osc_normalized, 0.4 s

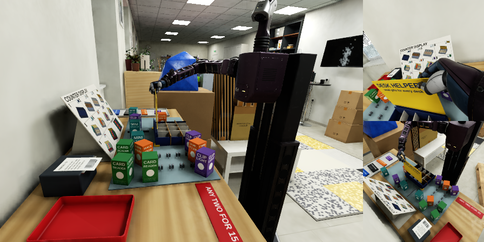R 521 -218 237, 11 86 -49, 99 -10 5, 0, tips 13 34 103, 20 43 105, 5 43 105, -9 35 47, -18 35 43. Base. Camera 583 772 386, -21 -93 -30, -98 21 4

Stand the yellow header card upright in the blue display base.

[-0.009, -0.011, -0.073, 0.054, -0.024, 0.032, 1.00, 0.000, 0.000, 0.000, 0.000, 0.000, 0.000, 0.000, 0.000, 0.000, 0.000, 0.000, 0.000, 0.000, 0.000, 0.000, 0.000, 0.000, 0.000]
